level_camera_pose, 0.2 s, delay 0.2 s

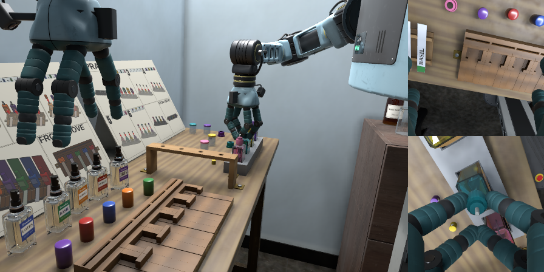R 113 217 814, 1 100 0, 70 -1 -71, 13, tips 18 -13 129, 19 16 131, -19 6 130, -19 -3 130. L -145 82 350, 0 100 0, 13 0 99, 112, tips 19 66 131, 19 -66 131, -19 -66 131, -19 66 131. Base. Camera 301, 1 27 96, 100 -4 0
R528554454501600500570499429013t500500500i500500500m500500500r500500500 L464520337500600500513500599112t500500500i500500500m500500500r500500500 B500500500

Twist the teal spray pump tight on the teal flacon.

R527554454500600499560500420000t500525486i499457468m500463470r500536468 L464520338
